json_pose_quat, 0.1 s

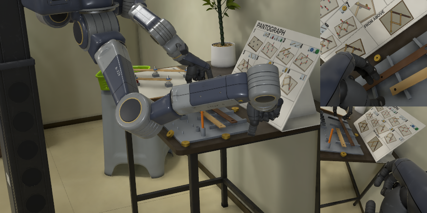R 359 -523 133, 6 30 -95, 70 67 26, 16, tips 18 25 107, 17 68 108, 6 43 74, -10 40 66, -22 39 60. L 460 -78 96, 0 0 -100, -100 9 0, 30, tips 15 -24 124, 23 -70 125, 6 -69 125, -10 -40 66, -21 -39 59. Base. Camera -366 -1539 629, 40 86 -33, 90 -44 -6
{"right": {"position": [0.359, -0.523, 0.133], "rotation": [0.030, -0.378, -0.913, -0.153], "gripper": 0.016, "thumb": [0.018, 0.025, 0.107], "index": [0.017, 0.068, 0.108], "middle": [0.006, 0.043, 0.074], "ring": [-0.010, 0.040, 0.066], "little": [-0.022, 0.039, 0.060]}, "left": {"position": [0.460, -0.078, 0.096], "rotation": [0.001, 0.674, -0.738, -0.002], "gripper": 0.030, "thumb": [0.015, -0.024, 0.124], "index": [0.023, -0.070, 0.125], "middle": [0.006, -0.069, 0.125], "ring": [-0.010, -0.040, 0.066], "little": [-0.021, -0.039, 0.059]}, "base": [0.000, 0.000, 0.000]}

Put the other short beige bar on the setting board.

{"right": {"position": [0.360, -0.523, 0.133], "ring": [-0.010, 0.040, 0.065], "little": [-0.021, 0.039, 0.060]}, "left": {"position": [0.459, -0.126, 0.091], "rotation": [0.000, 0.667, -0.745, -0.001], "index": [0.023, -0.069, 0.125], "ring": [-0.010, -0.041, 0.066]}}
